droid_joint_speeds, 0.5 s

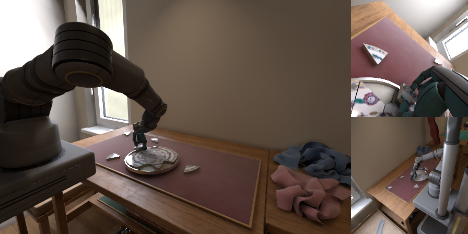R joints 93 69 71 117 -40 49 -74, 377 -90 815, -2 -2 -100, 33 95 -3, 14, tips 14 21 90, 14 58 91, 5 37 53. Torso joints 526. Base. Camera -101 -534 1096, 85 49 -22, 50 -87 1

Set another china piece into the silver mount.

[-0.05, -0.10, -0.03, 0.01, -0.05, -0.03, 0.07, 1.00, 0.000, 0.000, 0.000, 0.000, 0.000, 0.000, 0.000, 0.000, 0.000, 0.000, 0.000, 0.000, 0.000]
